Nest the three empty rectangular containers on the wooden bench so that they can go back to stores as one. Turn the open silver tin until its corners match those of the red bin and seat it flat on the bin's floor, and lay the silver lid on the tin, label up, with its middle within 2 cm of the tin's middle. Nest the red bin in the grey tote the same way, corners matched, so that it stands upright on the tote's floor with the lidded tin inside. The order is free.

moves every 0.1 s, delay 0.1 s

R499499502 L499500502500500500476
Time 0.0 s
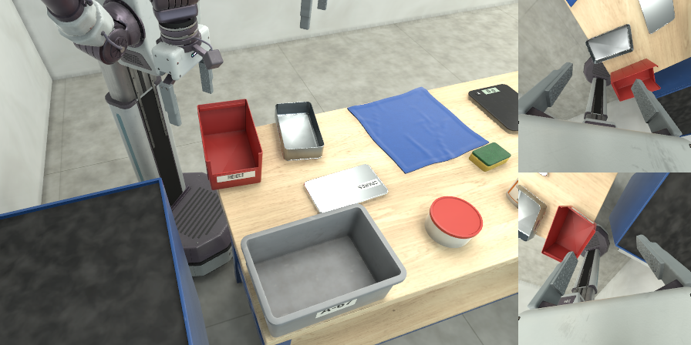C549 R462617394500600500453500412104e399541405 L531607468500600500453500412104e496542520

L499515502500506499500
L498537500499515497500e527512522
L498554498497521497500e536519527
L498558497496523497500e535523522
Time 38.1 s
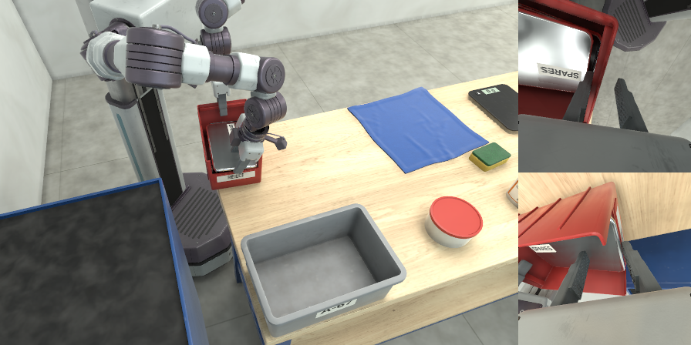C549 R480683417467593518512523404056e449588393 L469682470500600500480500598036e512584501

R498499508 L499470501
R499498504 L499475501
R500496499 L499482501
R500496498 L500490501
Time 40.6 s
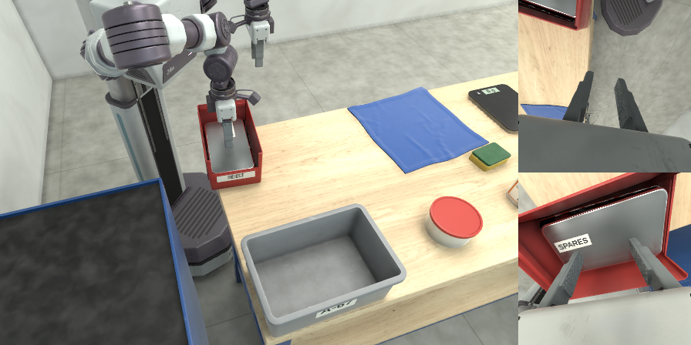C549 R474679438500600500516500401080e443579394 L496654489500600500480500598036e517567545

hold
hold
hold
R500508500500498500500
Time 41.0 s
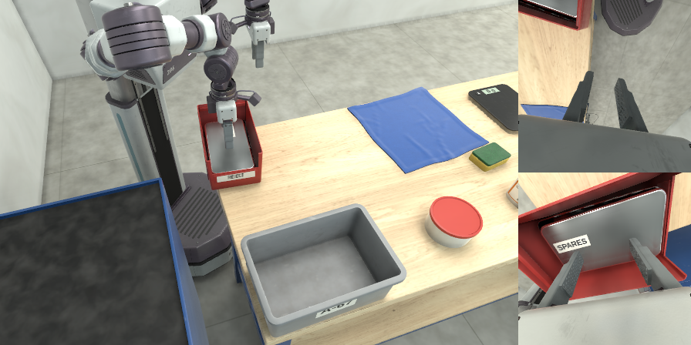C549 R474679438500600500516500401080e443579394 L496654489500600500480500598036e517567545

R500517498500496500500
R500518498
R500513499
R499507501
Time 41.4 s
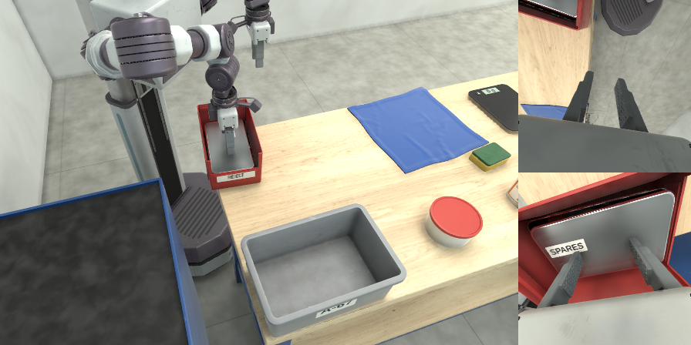C549 R474685437499600500520500402080e446583393 L496654489500600500480500598036e517567545

R499505502
R502502503500503499500
R504502504500505500500
R503502504
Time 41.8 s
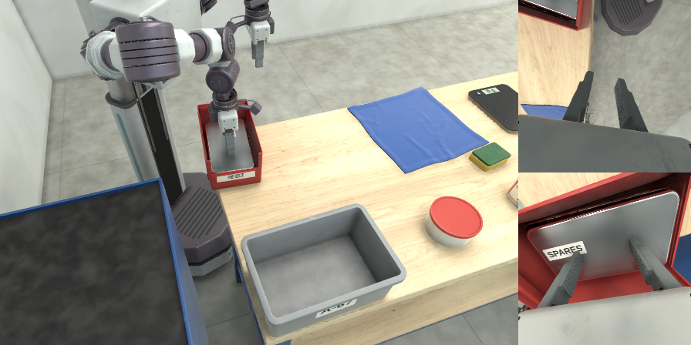C549 R475686437500600500517500401079e447585393 L496654489500600500480500598036e517567545

R500502504500501500500
R498502505
R497501505e502499502
R497501505e502499502
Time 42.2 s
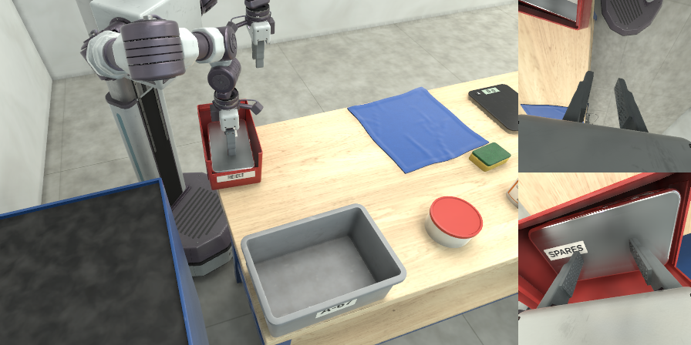C549 R475687438500600499515499401080e449585394 L496654489500600500480500598036e517567545

R498500505
R499499504
R499499504
R499501502
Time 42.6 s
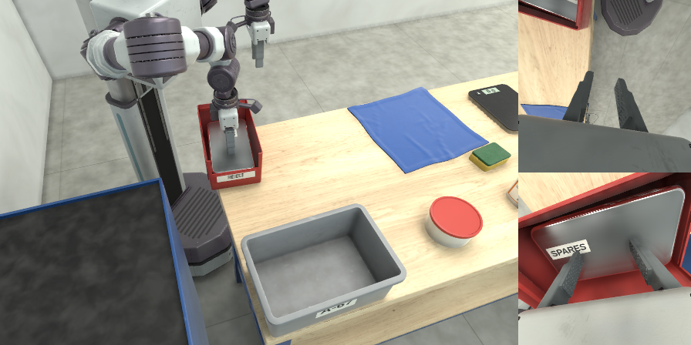C549 R475687440500600500515500401080e450584395 L496654489500600500480500598036e517567545

R499502501
hold
hold
R499491501 L519500507
R498479503499500501490 L538499513e500501522
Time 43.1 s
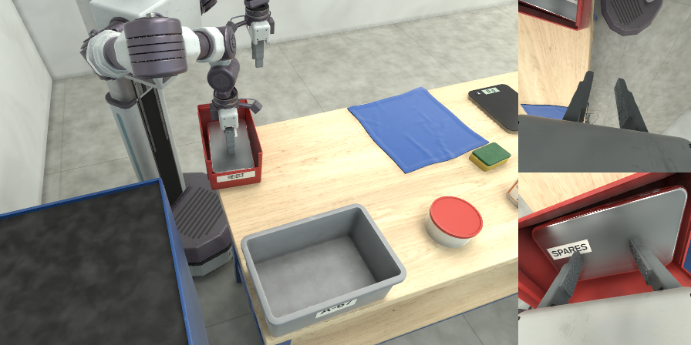C549 R475687440500600500515500401080e450584395 L496654489500600500480500598036e517567545

R495465513498499507460 L549499517e500501526
R489458526497499513460 L549498518e497499521
R485459537495499519460 L549499519e498499516
R483467542494499522500 L549499518e500501512
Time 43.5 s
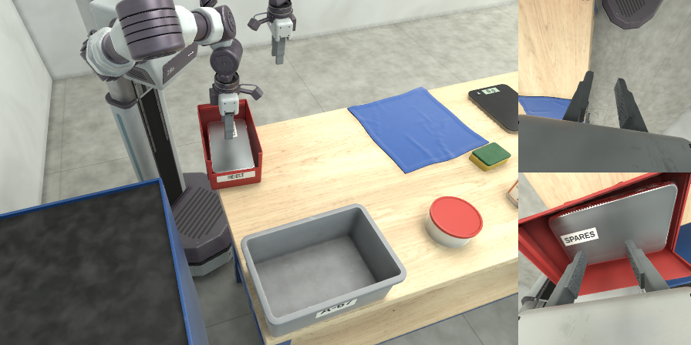C549 R473675445491600498516499401061e449575402 L514654494499600500480500598036e517567554

R481483547494499526500 L550499516e503505508
R480496548494499527500 L548499515e505506504
R486503533496500518500 L530500510
R493501514498500508500 L511499504
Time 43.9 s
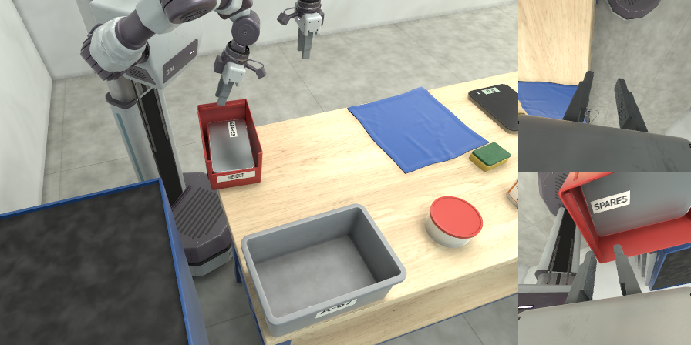C549 R466667463459591489518497402030e463571425 L534654500499600500480500598036e518569559

R495500501
L496497497
hold
R500500501
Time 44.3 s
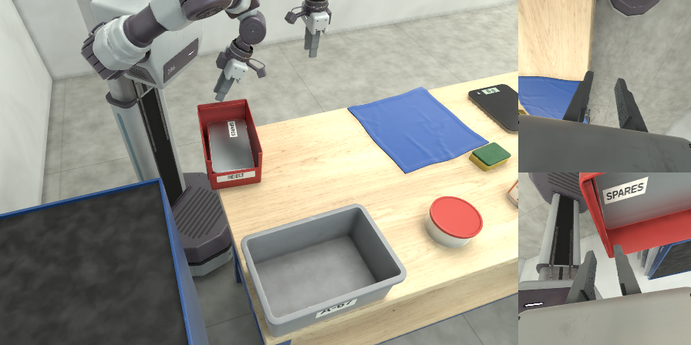C549 R465668466453588488519496402030e467573429 L537654501500600500480500598036e518569559

R501500501
R501500500 L500500500
hold
hold
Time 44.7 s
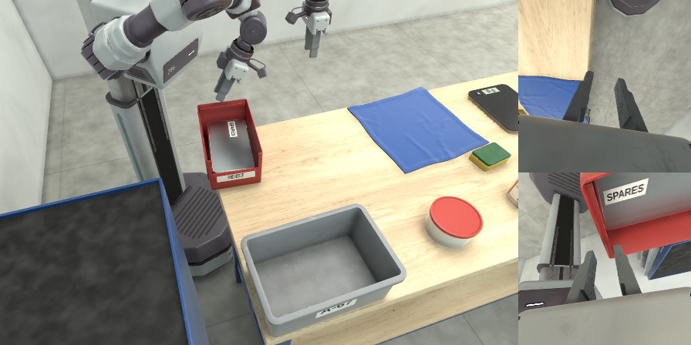C549 R466668467453587488519497402030e467573429 L537654502500600500479500598036e518569559

R498500499
hold
hold
R498518499
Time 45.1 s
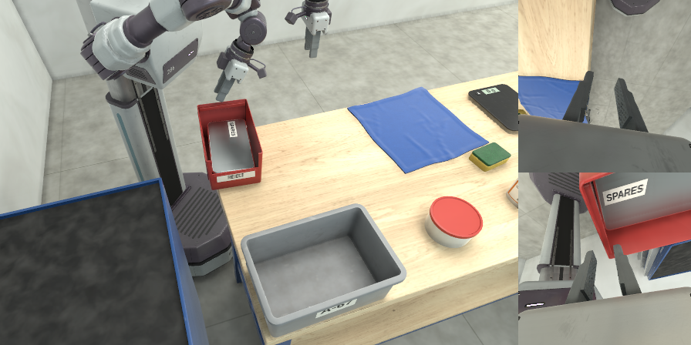C549 R465668466453588488519497402030e467573429 L537654501500600500480500598036e518569559

R497535498501499499500
R497540498
R498531499501500500486
R498521500500500500500e509514503
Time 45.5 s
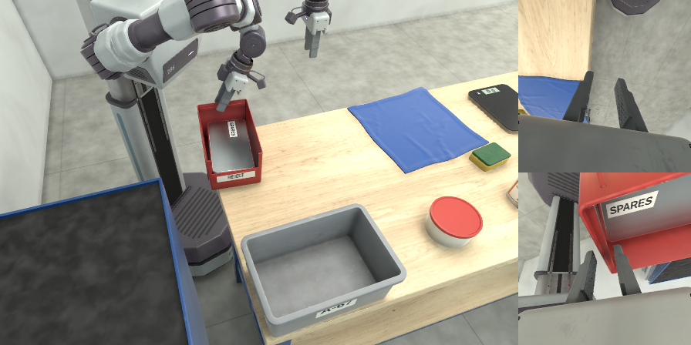C549 R465679466453588488519497402030e472581428 L537654501500600500480500598036e518569559

R499511500 L498499500
R499504500
hold
hold
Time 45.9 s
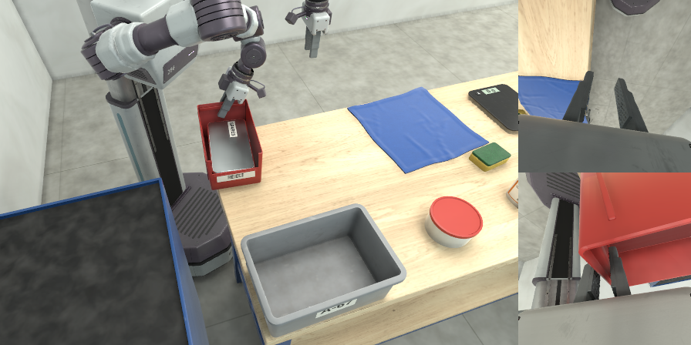C549 R465685466453588488519497402016e475585429 L537654501500600500480500598036e518569559

R498500499500500500484
hold
R498500500
hold
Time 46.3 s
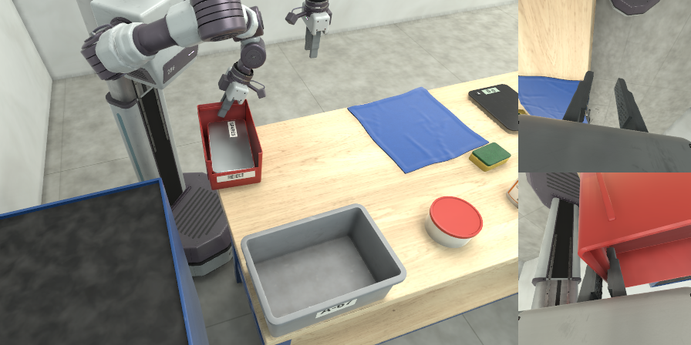C549 R465685466453588488519497402006e475585429 L537654501500600500480500598036e518569559

R499500500
hold
hold
hold
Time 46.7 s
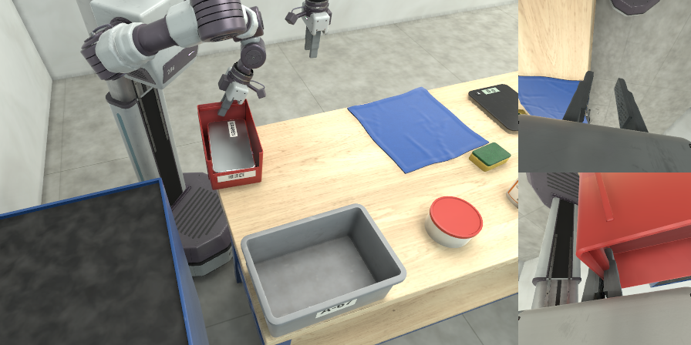C549 R465685466453588488519497402003e475585429 L537654501500600500480500598036e518569559

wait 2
R499498500
R499494500
R499488500
R498479499499500499500
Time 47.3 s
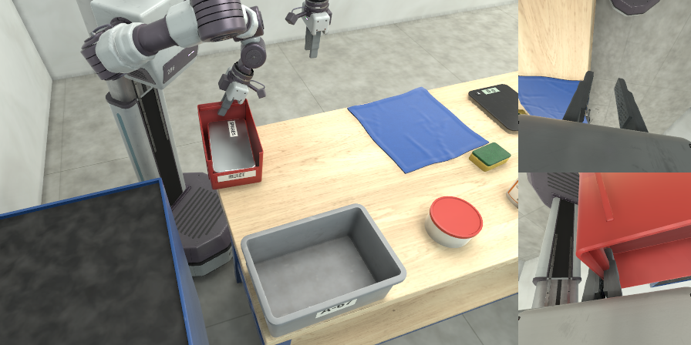C549 R465684466453588489519498402002e474585429 L537654501500600500480500598036e518569559

R498474498
R498478499
hold
hold
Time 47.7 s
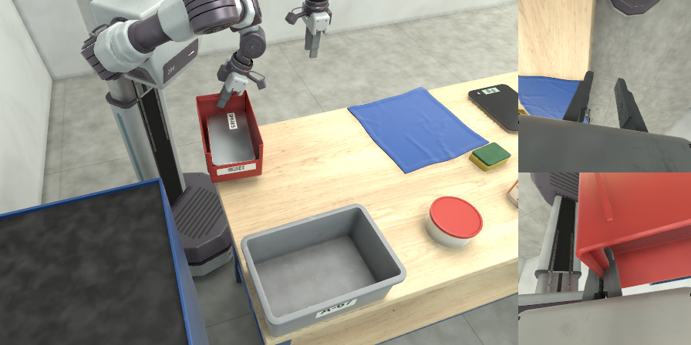C549 R465676466454588490519499402002e471579427 L537654501500600500480500598036e518569559

hold
hold
R499498499497500499500
R499496495497498499500
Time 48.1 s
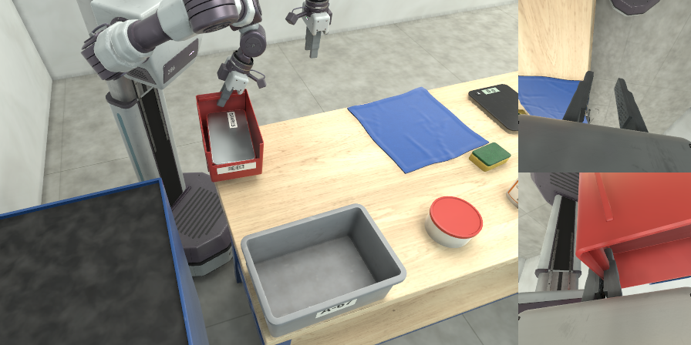C549 R465676466453588490519499402002e471579427 L537654501500600500480500598036e518569559

R501486475497490499500
R503475453498482500500e476470497
R505468439497478500500e469464496
R505468437497477499500e468466497
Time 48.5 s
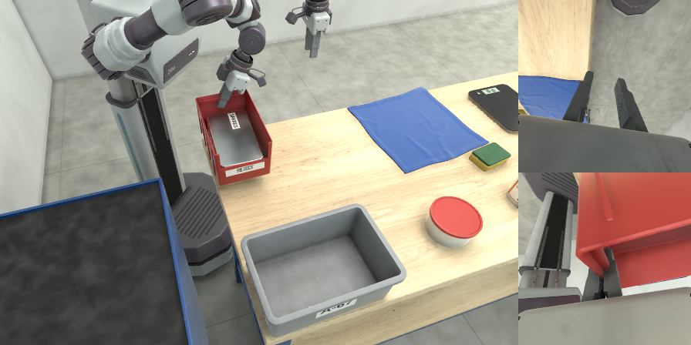C549 R466671457455588483532498405002e466573427 L537654501500600500480500598036e518569559

R506468438497477499500e468467501
R508468437497477500500e466467506
R510469437496478499500e468472505
R512471437496479499500e471480499
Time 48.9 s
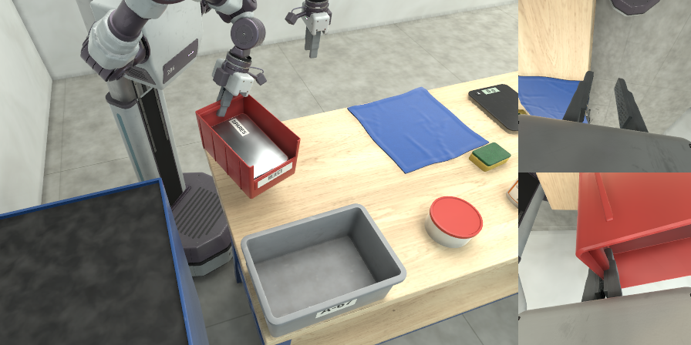C549 R468660432463588470561499421002e452560425 L537654501500600500480500598036e518569559

R513478436497479499500e478489491
R514487434497478499500e482496484
R516493433497478498500
R518496433497478498500
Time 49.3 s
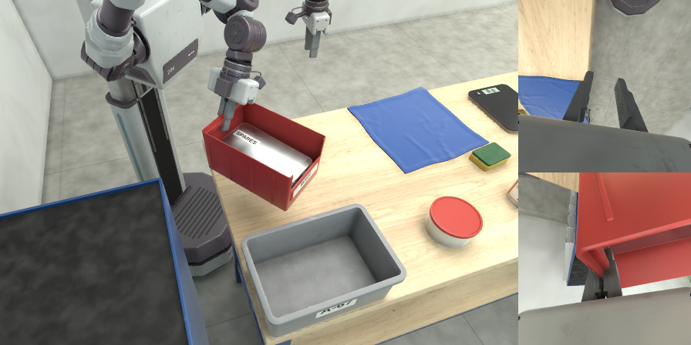C549 R473652407474588460582499443002e442555421 L537654501500600500480500598036e518569559

R519496434498479498500
R520497435498479498500
R522496436498479498500e488520464
R524496437498479498500e489525461
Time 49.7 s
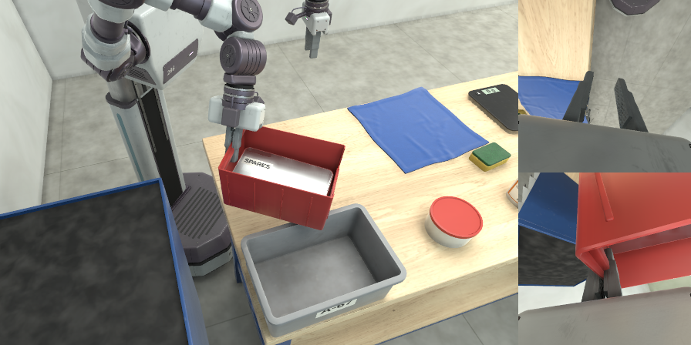C549 R480651380487588454596499471002e436558410 L537654501500600500480500598036e518569559

R525496437498480497500e491526465
R526496436498480497500e494526470
R528496438498480497500e498532470
R529495440498480497500e503537471
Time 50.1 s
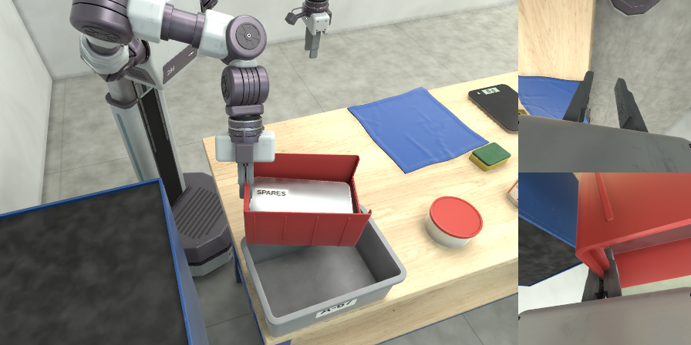C549 R490651354501588453600499500002e432568397 L537654501500600500480500598036e518569559

R530495440498481497500e510540475
R529495444498482497500e518538483
R518496463498489497500
R508497486
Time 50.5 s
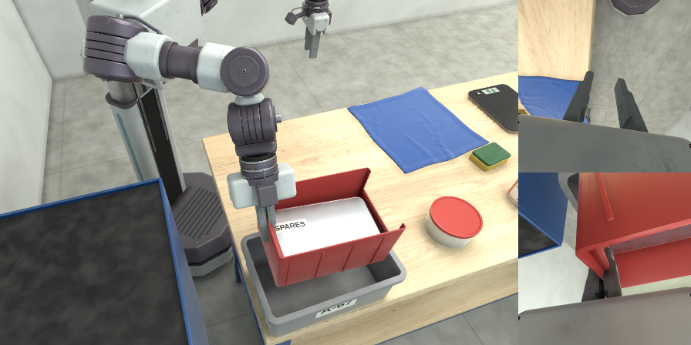C549 R501650330513588455596499527002e436582388 L537654501500600500480500598036e518569559

R502495500499499497500
R500495504500499497500
hold
hold
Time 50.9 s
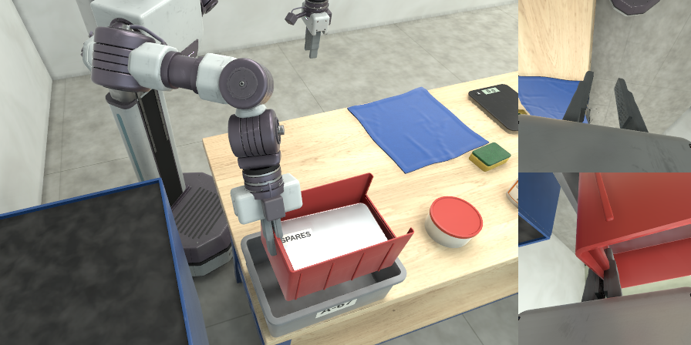C549 R503650326516587454595499531002e437584387 L537654501500600500480500598036e518569559

hold
hold
hold
R498496503
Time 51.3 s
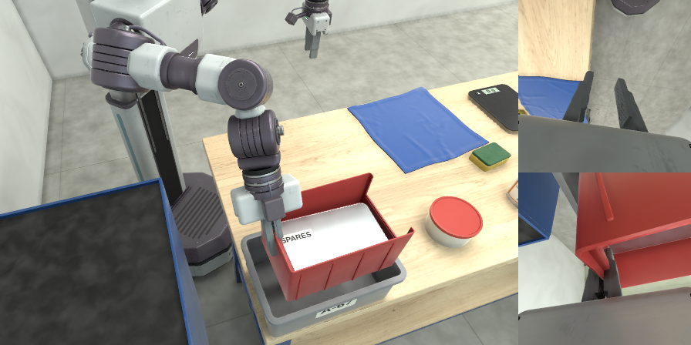C549 R503650326517587454595499531002e437585387 L537654501500600500480500598036e518569559

hold
hold
hold
R500517502501500498500
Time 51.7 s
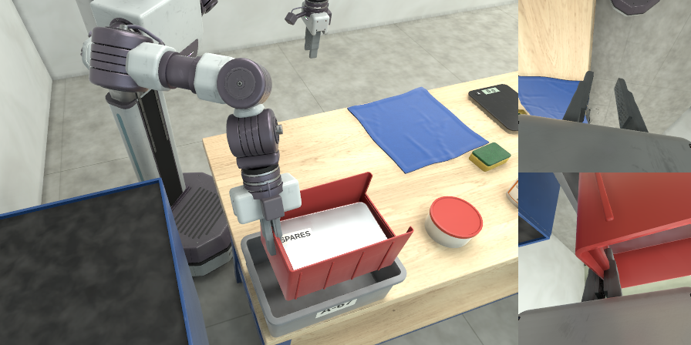C549 R503650326517587454595499531002e436584387 L537654501500600500480500598036e518569559

R500538503502500498500
R499551502e500533483
R500550502501500498500e500534484
R500544503e500533486
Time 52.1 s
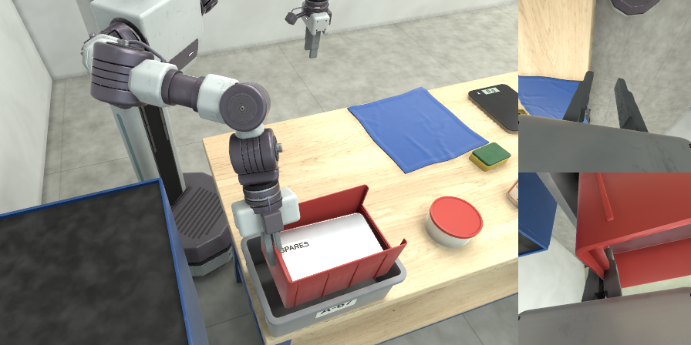C549 R503663326516587454595498531002e436591383 L537654501500600500480500598036e518569559

R499536503e500529489
R499525503
R499517503
R500510503
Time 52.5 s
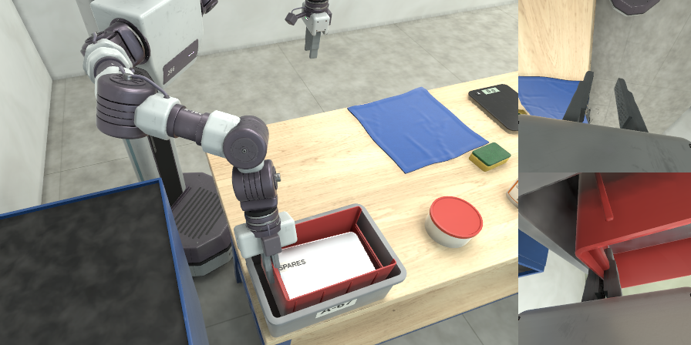C549 R503680326516587454595498531002e435603378 L537654501500600500480500598036e518569559

R499507503e502514496
Re502510497
R499500502502500498514
R499498502502500499504
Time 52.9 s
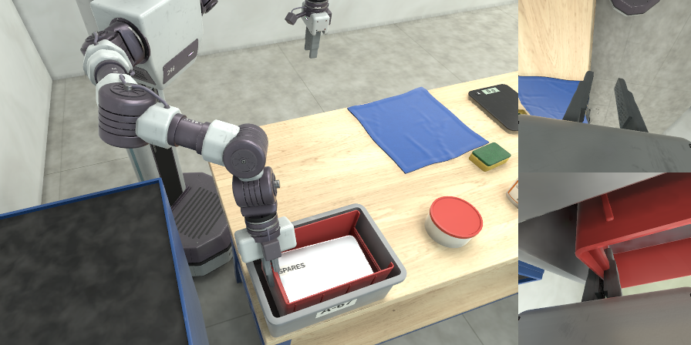C549 R503684326517587455595497531002e435606377 L537654501500600500480500598036e518569559

R499497502
hold
hold
hold
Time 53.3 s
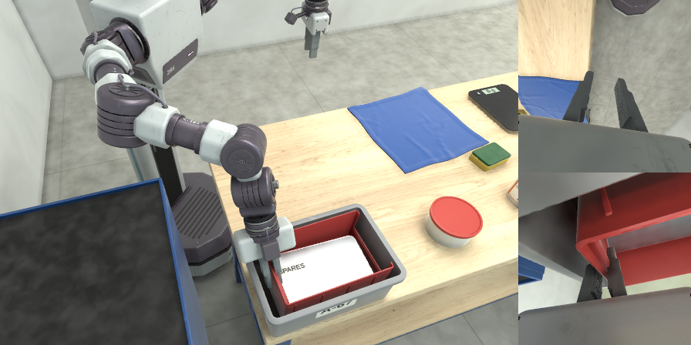C549 R503683327518588456595496531010e434606377 L537654501500600500480500598036e518569559

hold
hold
hold
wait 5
R498484501
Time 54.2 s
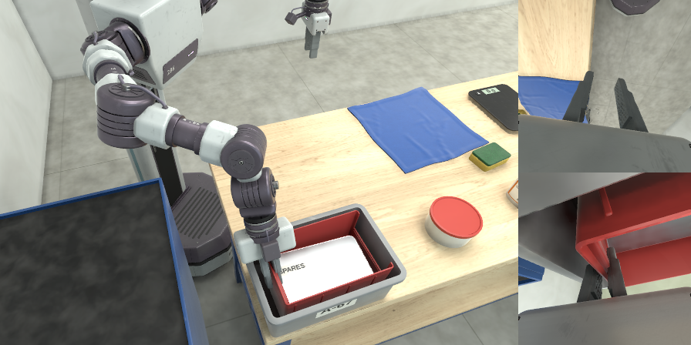C549 R503683326518588456595496531010e434606377 L537654501500600500480500598036e518569559

R498468501
R499459501
R497460504500500500540
R491463512500500500540
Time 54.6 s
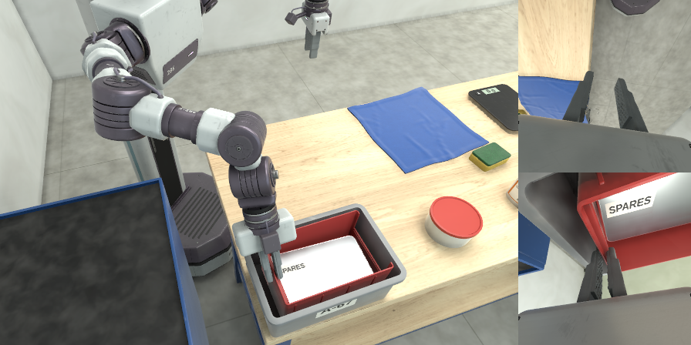C549 R503674326518588456595496531010e434601378 L537654501500600500480500598036e518569559

R483465522500500500540e483478501
R477467527500500500540e477473502
R474467530500500500540e476470505
R473468531500500501536e477467509
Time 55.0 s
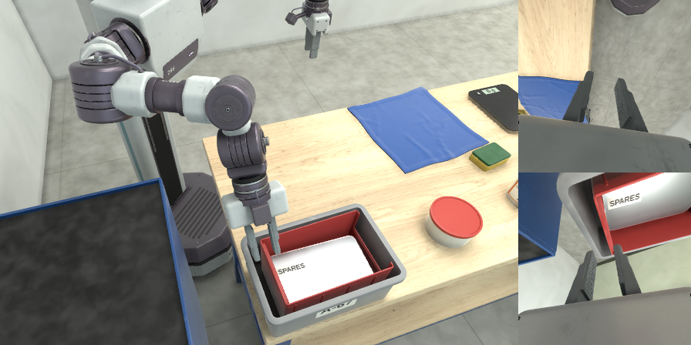C549 R498660333519588456595495531034e426592379 L537654501500600500480500598036e518569559

R476471529e480468511
R484481519e489478509
hold
hold
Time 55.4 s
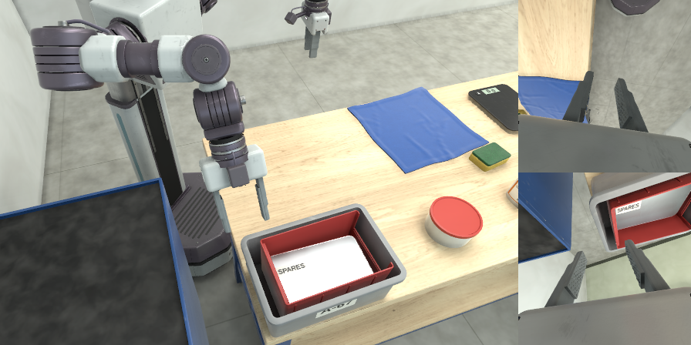C549 R489648344519588456595496532070e417580382 L537654501500600500480500598036e518569559

hold
hold
R498498502
hold
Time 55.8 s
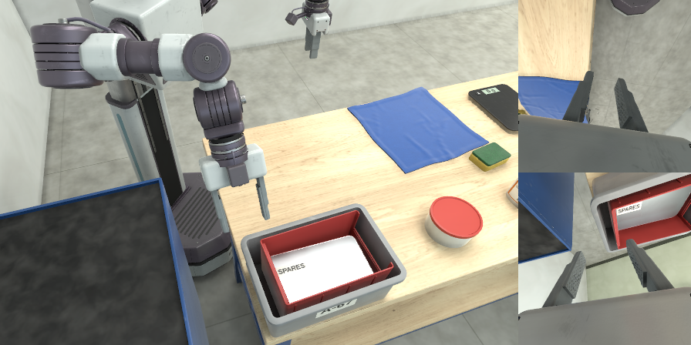C549 R489649343518588456595496531070e417580382 L537654501500600500480500598036e518569559

hold
hold
hold
hold
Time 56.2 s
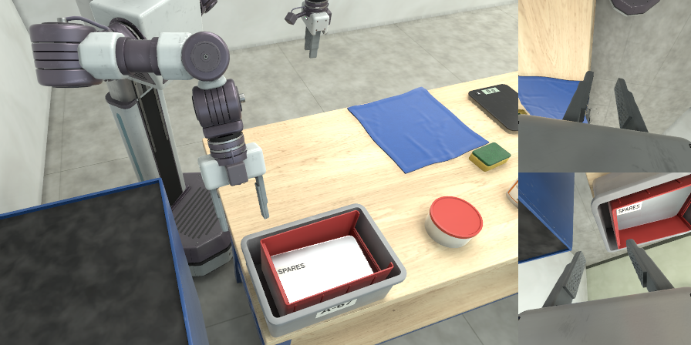C549 R489648344518588456595496531070e417580382 L537654501500600500480500598036e518569559

hold
hold
hold
hold
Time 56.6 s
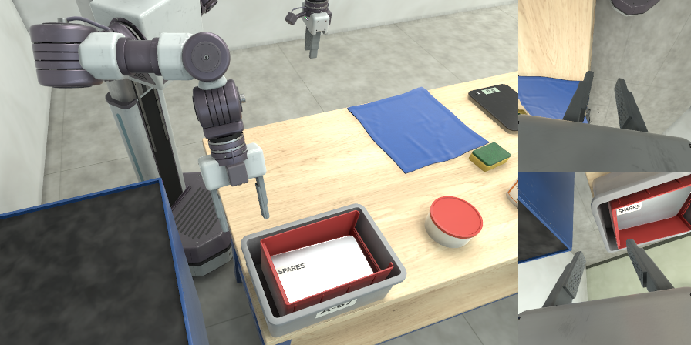C549 R489649344518588456595496531070e417580382 L537654501500600500480500598036e518569559

hold
hold
hold
hold
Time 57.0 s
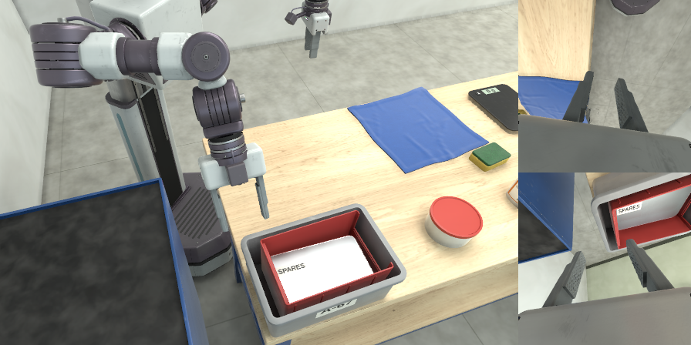C549 R489648344518588456595496531070e417580382 L537654501500600500480500598036e518569559

done
